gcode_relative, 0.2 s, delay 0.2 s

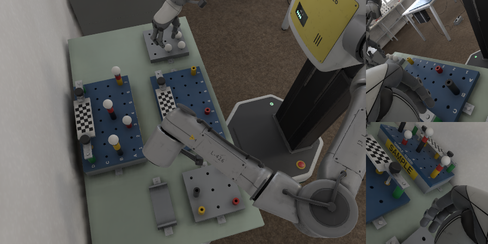R 505 -254 98, 0 0 -100, 92 39 0, 41, tips 14 22 134, 26 79 136, 6 79 136, -11 44 71. L 566 181 124, 0 0 -100, 49 87 0, 30, tips 15 -27 134, 26 -74 135, 7 -73 135, -11 -43 72. Base. Camera 656 526 946, -12 -44 -89, -96 26 0

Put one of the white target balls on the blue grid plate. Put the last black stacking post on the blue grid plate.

T1 G91 G1 X0.2 Y-0.4 Z-2.4 A0.0 B0.0 C0.0 S40.7
T2 G91 G1 X-1.2 Y21.8 Z-0.8 A0.3 B0.1 C12.2 S32.0
T2 M100 (ring) 0.0 0.0 -1.3
